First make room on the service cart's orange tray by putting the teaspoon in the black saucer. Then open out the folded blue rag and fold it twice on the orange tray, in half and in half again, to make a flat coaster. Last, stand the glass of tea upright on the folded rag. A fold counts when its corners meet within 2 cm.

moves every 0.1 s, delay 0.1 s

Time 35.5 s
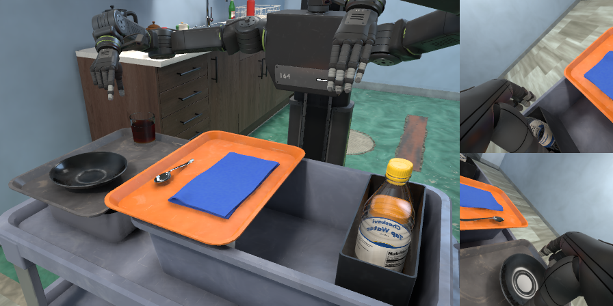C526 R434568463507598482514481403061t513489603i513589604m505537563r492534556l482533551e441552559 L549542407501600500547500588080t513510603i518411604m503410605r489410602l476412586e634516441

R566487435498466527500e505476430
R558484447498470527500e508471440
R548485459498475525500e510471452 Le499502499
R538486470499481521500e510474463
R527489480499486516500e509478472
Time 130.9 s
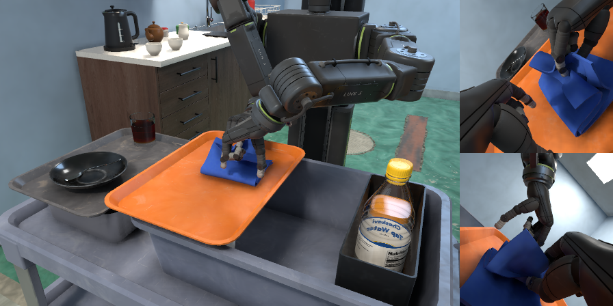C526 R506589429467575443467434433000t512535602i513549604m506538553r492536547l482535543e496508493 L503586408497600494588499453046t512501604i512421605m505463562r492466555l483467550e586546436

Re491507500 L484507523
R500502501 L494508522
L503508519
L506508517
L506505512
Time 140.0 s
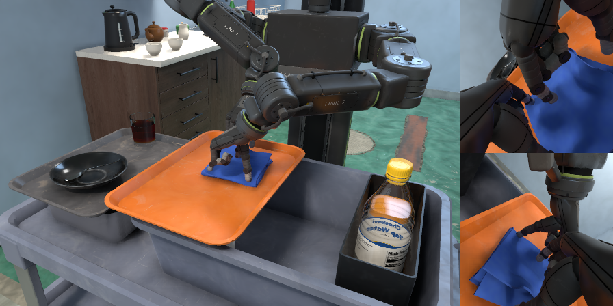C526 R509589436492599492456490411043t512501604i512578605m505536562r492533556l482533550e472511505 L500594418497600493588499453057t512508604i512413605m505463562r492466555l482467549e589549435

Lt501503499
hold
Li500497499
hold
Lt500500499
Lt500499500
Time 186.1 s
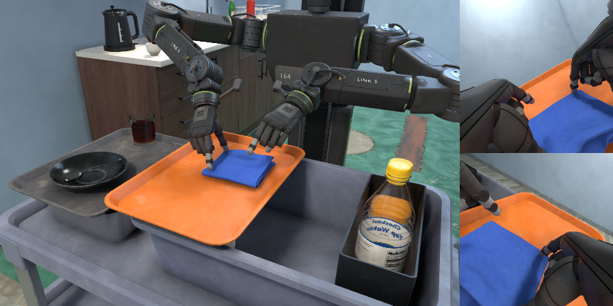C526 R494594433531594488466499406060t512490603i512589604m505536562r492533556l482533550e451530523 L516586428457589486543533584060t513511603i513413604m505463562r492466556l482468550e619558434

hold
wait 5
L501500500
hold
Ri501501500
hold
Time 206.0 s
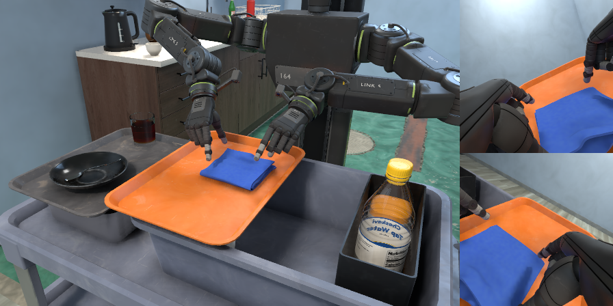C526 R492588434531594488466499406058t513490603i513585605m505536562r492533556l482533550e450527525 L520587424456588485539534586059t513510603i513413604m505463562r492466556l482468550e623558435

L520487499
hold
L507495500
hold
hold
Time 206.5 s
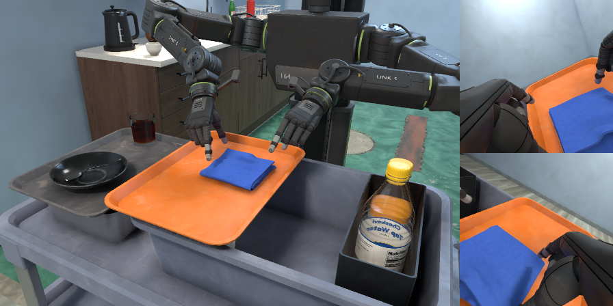C526 R493588434531594488466499406058t513490603i513585605m505536562r492533556l482533550e450527525 L527582424456588485539534586060t513510603i513413604m505463562r492466556l482468550e630555436

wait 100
Rm500500501
Ri501504499m500501510r500499504l500499501
Ri503504499m499508527r499501521l501497511
Ri504503500m499532539r498523542l499508532
Ri504501500m499550530r498546541l495535539
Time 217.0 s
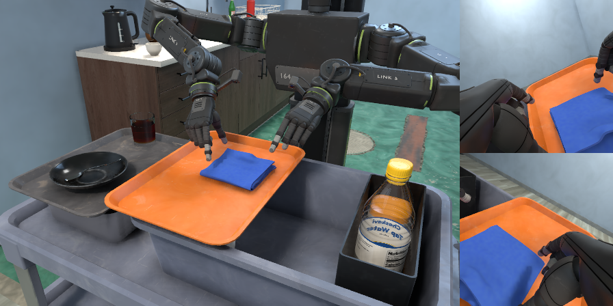C526 R493588434531594488466499406065t513490603i516589604m504546592r491536581l483531565e450527525 L527582424456588485539534586060t513510603i513413604m505463562r492466556l482468550e630555436

Rm500543513r499553521l493553523
Rm500521501
Rm500508499r500516498l499521495
Rl500509496
hold
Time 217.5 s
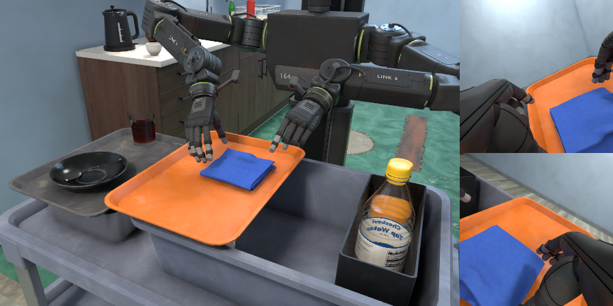C526 R493588434531594488466499406081t513490603i518589604m504589605r490590602l476585587e450527525 L527582424456588485539534586060t513510603i513413604m505463562r492466556l482468550e630555436

hold
R500498502 L502498501
R497492505500499501500 L506493500
R492483510501498504500 L512485498
R485472517503496507500 L521474496e522481504
R479465524504495511500 L530465493
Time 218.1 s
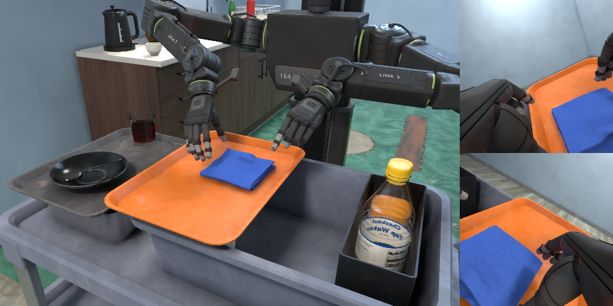C526 R491585435529595489467499406081t513490603i518589604m504590605r490590602l476587586e449524528 L529580423456588485539534586060t513510603i513413604m505463562r492466556l482468550e633553436

R474467532504493514500e495479531 L538460490502503499500
R469472538504491518500 L544458487504507497500
R466482542503489520500 L549460485507511495500
R463489545503489521500 L551461483508513495500
R462494546503489521500 L549464484508513496500
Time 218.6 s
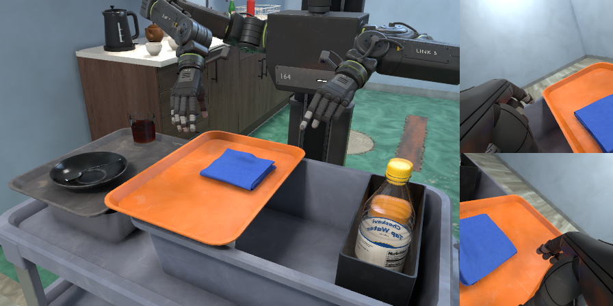C526 R480575447512599494476497403081t513490603i518589604m504590605r490590602l476587586e447519539 L543566419458590491545530584060t513510603i513413604m505463562r492466556l482468550e647545442

R461496547503489521500e492505548 L544467485508512496500
R461497548503489521500 L535473489506511497500
R461497548503489522500 L526480492505508498500
R461497548503489522500e495526552 L516488496503505499500
R461497548503489522500 L509493498
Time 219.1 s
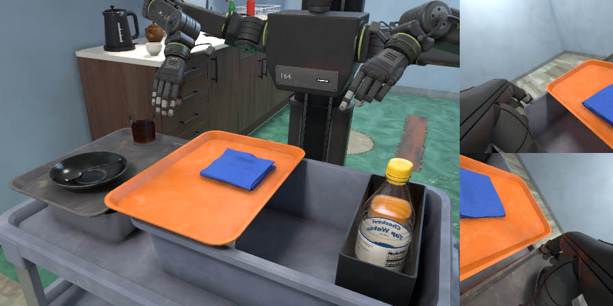C526 R462573467481598496494495400081t513490603i518589604m504590605r490590602l476587586e443524563 L560554414462592507559519578060t513510603i513413604m505463562r492466556l482468550e660540451

R461497548503489521500
R462498546503490521500
R466502541502491518500
R471506535502493514500
R476512529502496509500
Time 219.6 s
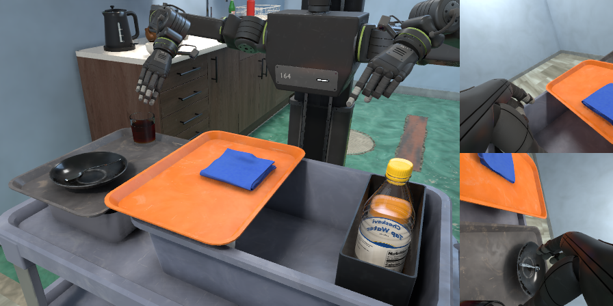C526 R446572484456590494509498400081t513490603i518589604m504590605r490590602l476587586e444538583 L562553413463592508561518578060t513510603i513413604m505463562r492466556l482468550e661540451

R480516524
R484518520
R487517516500500501500
R492512511
hold
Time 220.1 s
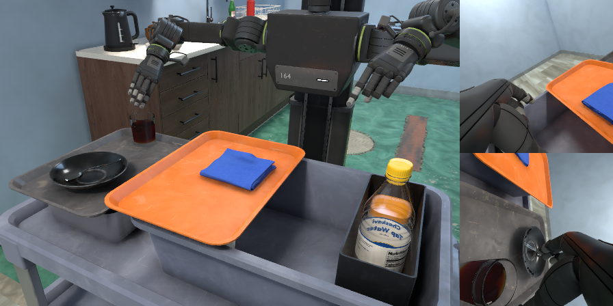C526 R439578492451587494512499401081t513490603i518589604m504590605r490590602l476587586e448546592 L561553413463592508561518578060t513510603i513413604m505463562r492466556l482468550e660540451

hold
hold
hold
hold
R500499501
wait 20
R501509501
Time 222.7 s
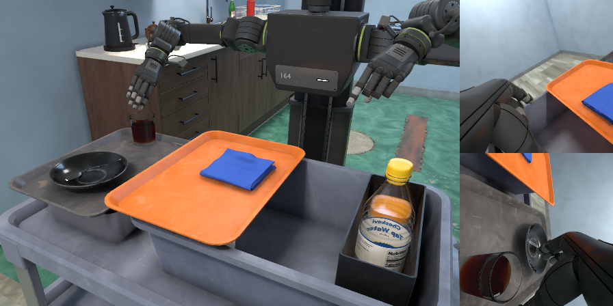C526 R438579493451587494512499401081t513490603i518589604m504590605r490590602l476587586e448546593 L561553413463592508560518578060t513510603i513413604m505463562r492466556l482468550e660540451

R502518500
R502526500501500501500
R502529500
R502530501
R501529501
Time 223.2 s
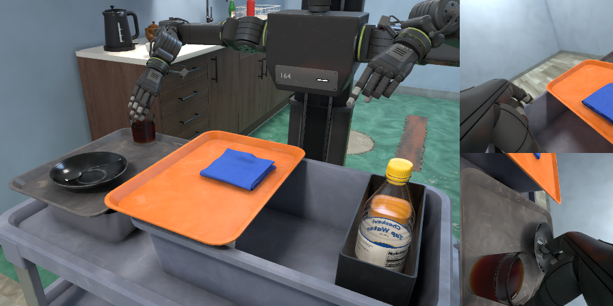C526 R438589493450587495511500401081t513490603i518589604m504590605r490590602l476587586e448547592 L561553413463592508560518578060t513510603i513413604m505463562r492466556l482468550e660540451

R501527501
R501524501
R501517501
hold
hold
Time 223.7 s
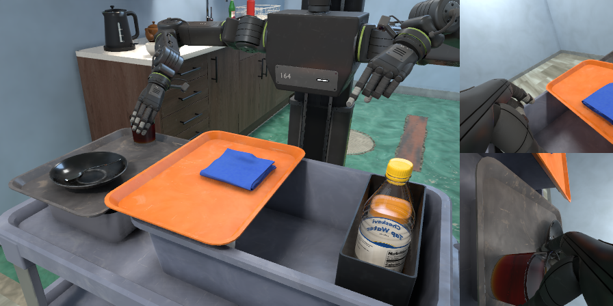C526 R438597493450586495512500401081t513490603i518589604m504590605r490590602l476587586e448547592 L561553413463592508560518578060t513510603i513413604m505463562r492466556l482468550e660540451

Rt499502501i500497501m500497500r500497500l500498501
Rt499508501i500492501m500491500r500492500l500494503
Rt500511501i500488501m500488500r500489500l501490505
Ri500488500m500488500r500489500l500495502
Rt500504502i500500501m500501501r500497500l500499500
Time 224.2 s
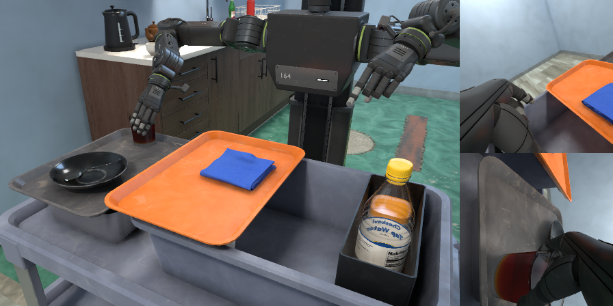C526 R438598493450586494512500401072t513496604i518580605m503581605r490580602l476579590e448547592 L562553413463592508560518578060t513510603i513413604m505463562r492466556l482468550e660540451

Rt499504501i499500501m500502500l500501499
Rt499507500i499495500m500498500r500499500l500498501
Rt500510501r500497500
Rt500509500
Rt500509500i500494500m500497500r500498500
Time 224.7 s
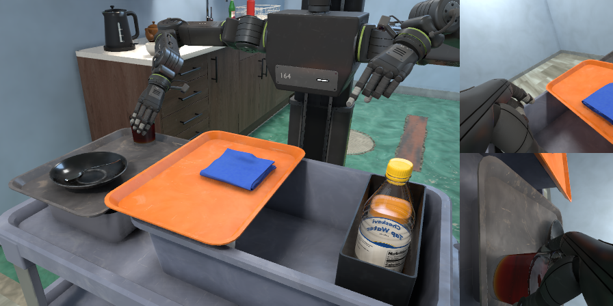C526 R438598493450586494512500401062t513503606i517577606m503579605r490576602l476577591e448547592 L561553413463592508560518578060t513510603i513413604m505463562r492466556l482468550e660540451

Rt500510500i500492501m500496500r500498500l501500500
Rt500512500i500491501m500495500l501499500
Rt499513499i500490500r500498500
Rt499515499l500497501
Rt499516499i500489500m500495499r500498500l500497501
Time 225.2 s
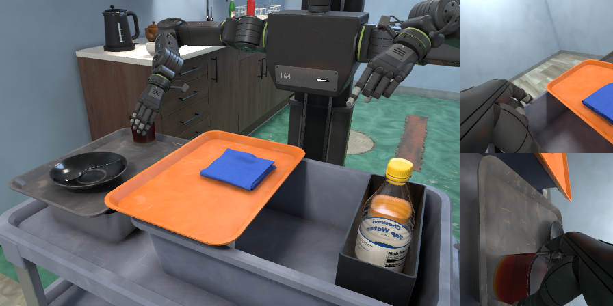C526 R438598493450586494512500401060t513504605i518577606m503577606r490575602l477576591e448547592 L561553413463592508560518578060t513510603i513413604m505463562r492466556l482468550e661540451

Rt500519499i499487500m500493499r500497500
Rt500520499i499486500
Rt500522498m500493500
hold
Rt500524497i500484499m501492499r500497500
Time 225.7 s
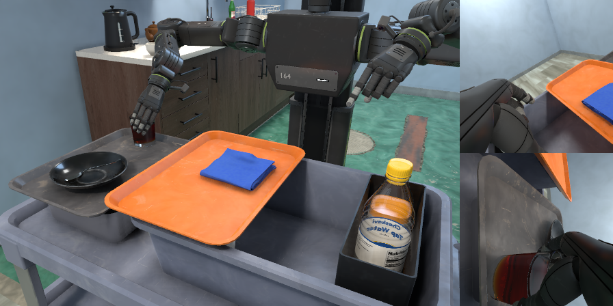C526 R438598493450586494512500401059t513505605i517576606m503577605r490574602l476575592e448547592 L561553413463592508560518578060t513510603i513413604m505463562r492466556l482468550e661540451

Rt500525497
hold
R501497501
R501491501
R501483501
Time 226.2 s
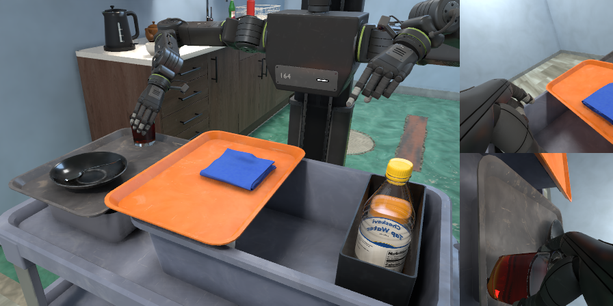C526 R438597493450586495512500401059t514504605i518576605m504576605r490574602l476575592e448547592 L561553413463592508561518578060t513510603i513413604m505463562r492466556l482468550e661540451

R501475501
R501471501t498526497r500497500l501500500
R502470501
R502473501
R501480501
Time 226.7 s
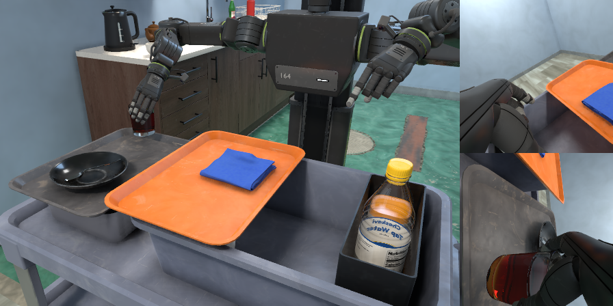C526 R438588493450587494512500401059t514504605i518576605m504576605r490574602l477576591e448546593 L561553413463592508560518578060t513510603i513413604m505463562r492466556l482468550e661540451

hold
hold
R501497500
hold
hold
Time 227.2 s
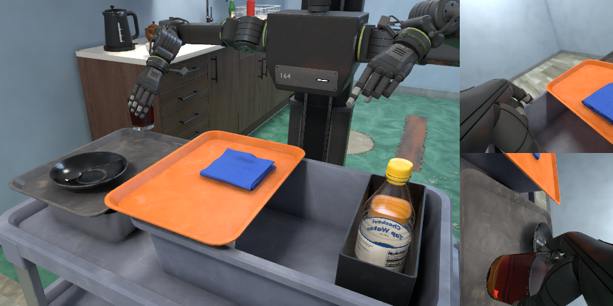C526 R438585493450587495512500401059t514504605i518576605m504576605r490574602l477576591e448546593 L561553413463592508560518578060t513510603i513413604m505463562r492466556l482468550e661540451

hold
hold
hold
hold
hold
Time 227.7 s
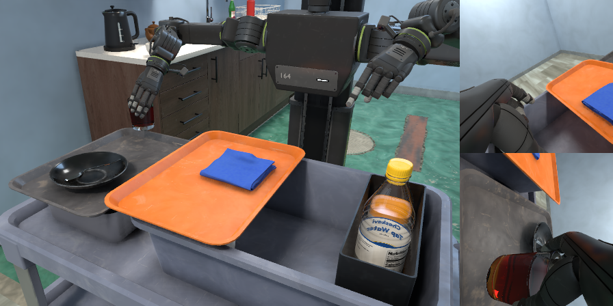C526 R438585493450587495512500401059t514504605i518576605m504576605r490574602l477576591e448546592 L561553413463592508561518578060t513510603i513413604m505463562r492466556l482468550e661540451

hold
hold
hold
Rt497526497m500493500r501497500l501500500
hold
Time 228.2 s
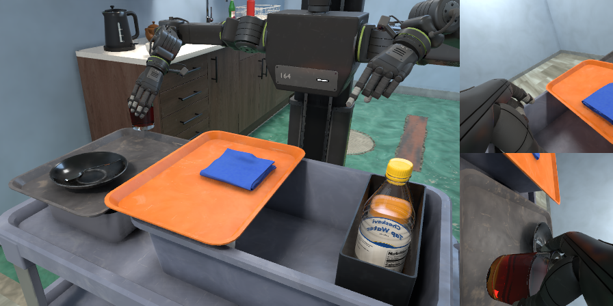C526 R438585493450587495512500401059t513504605i518576605m504576605r490574602l477576591e448546592 L561553413463592508560518578060t513510603i513413604m505463562r492466556l482468550e661540451

hold
hold
Rl500499500
Rt499526497l500501500
Rl500499500
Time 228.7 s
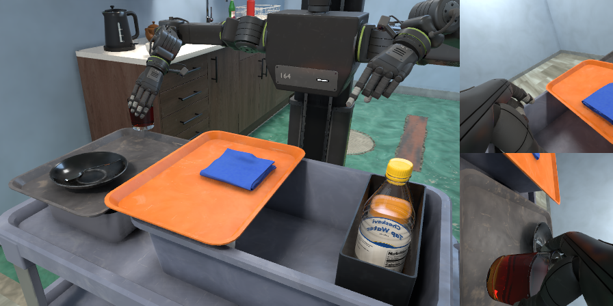C526 R438585493450587495512500401059t512504605i518576605m504577605r490574602l477576591e448546592 L561553413463592508560518578060t513510603i513413604m505463562r492466556l482468550e661540451

hold
Rm500492499l500496501
hold
hold
hold
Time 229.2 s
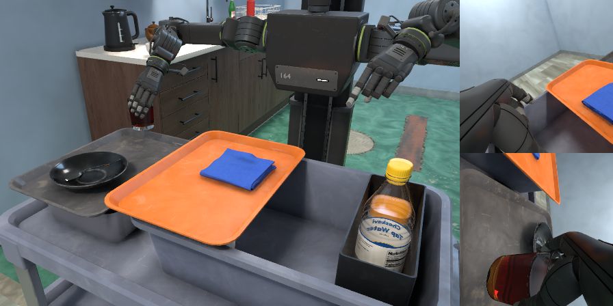C526 R438585493450587495512500401059t513504605i518576605m504576605r490574602l476574592e448546592 L561553413463592508560518578060t513510603i513413604m505463562r492466556l482468550e661540451

hold
hold
R504489498
R507480496
R510470492t500526497l501500500
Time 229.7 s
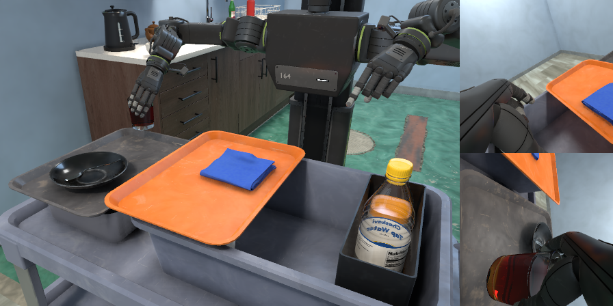C526 R439583492450587495512500401059t513504605i518576605m504576605r490574602l476574592e448545592 L561553413463592508561518578060t513510603i513413604m505463562r492466556l482468550e661540451

R512466490
R516465485
R521469481
R528476474
R534484469
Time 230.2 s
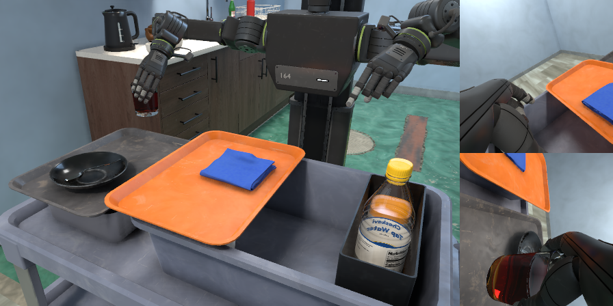C526 R445571486450586495511500401059t513504605i518576605m504576605r490574602l477575591e444538583 L561553413463592508560518578060t513510603i513413604m505463562r492466556l482468550e661540451

R539491465
R542495463i498484499l501499500
R542497462
R543498462e501472441
R542498462e505475440
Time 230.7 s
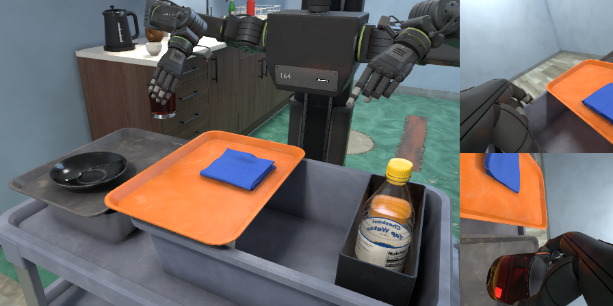C526 R461569471450586495511501401059t513504605i517576605m503576605r490574602l477575591e442527562 L561553413463592508560518578060t513510603i513413604m505463562r492466556l482468550e661540451

R542498462e510476439
R543498462e513479440
R542497462e517482441
R543497463e521482443
R543498463e526479445
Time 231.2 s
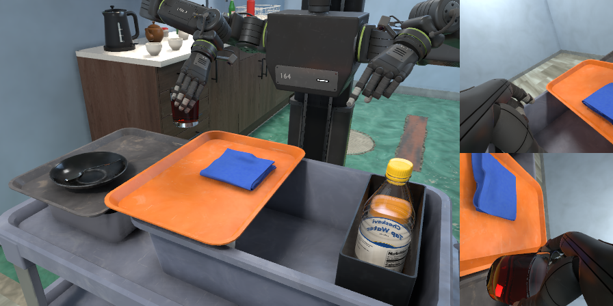C526 R477569456450586495511501401059t513504605i517576605m503576605r490574602l477575591e448518538 L562553413463592508560518578060t513510603i513413604m505463562r492466556l482468550e661540451

R542498463e530480447
R541498463e532483450
R541497463e537481453
R541498463e539484455
R540498463e539489458
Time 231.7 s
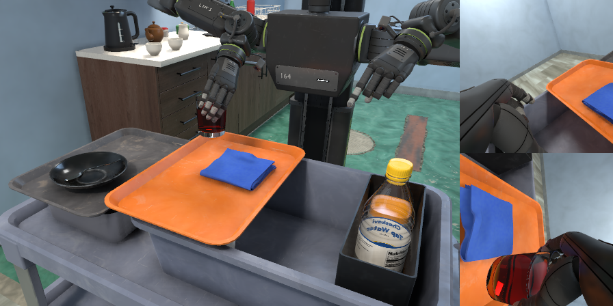C526 R494569440450586495511501401059t513504605i517576605m503576605r490574602l477575591e461511518 L562553413463592508560518578060t513510603i513413604m505463562r492466556l482468550e661540451

R538499465e536496461
R532503471e530503467
R525508477e524507473
R518513484e517510479
R514516488e513511483
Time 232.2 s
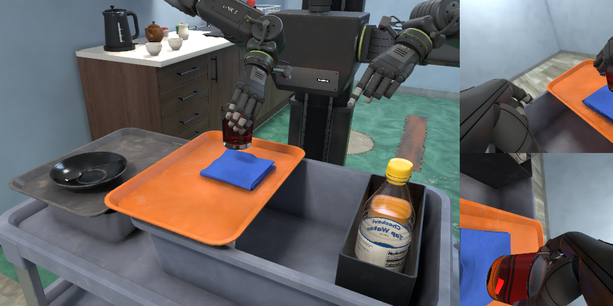C526 R506572428450586495511501401059t513504605i517576605m503576605r490574602l477575591e473511505 L562553413463592508560518578060t513510603i513413604m505463562r492466556l482468550e661540451

R511517491e511512485 L499499502
R509517493e509511487
R506511496e506508491
Re503505495
Ri500483500
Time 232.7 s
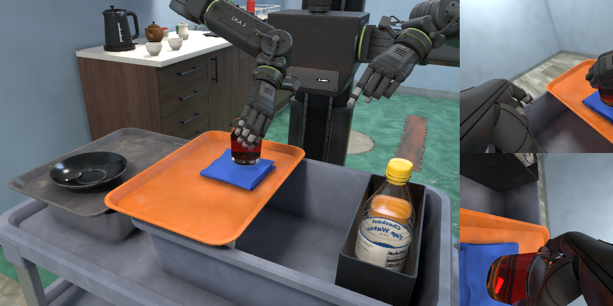C526 R510578425450586495511501401059t513504605i517576605m503576605r490574602l477575591e476515500 L562553413463592508560518578060t513510603i513413604m505463562r492466556l482468550e661540451

R500499501
hold
hold
hold
hold
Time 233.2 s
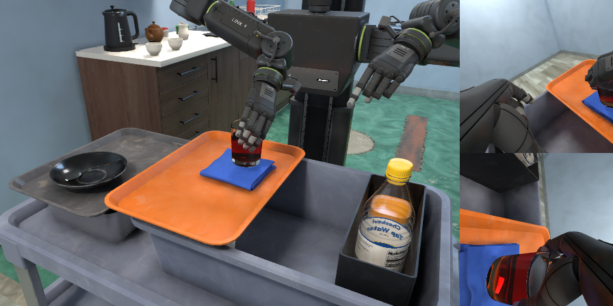C526 R510578425450586495512501401059t513504605i518576606m504576605r490574602l477575591e476515500 L562553413463592508560518578060t513510603i513413604m505463562r492466556l482468550e661540451

R499498502
hold
hold
hold
Rt499527497l500501500
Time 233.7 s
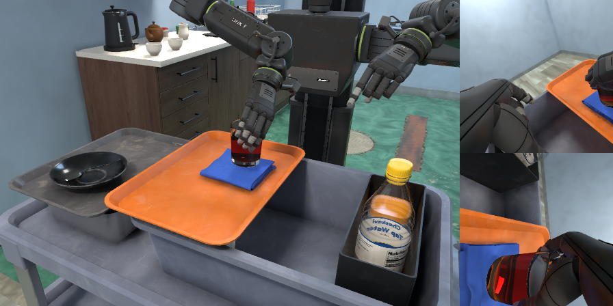C526 R510578425450586495512501401059t513504605i518576606m504576605r490574602l477575591e476515500 L562553413463592508560518578060t513510603i513413604m505463562r492466556l482468550e661540451

R500498502
hold
hold
hold
hold
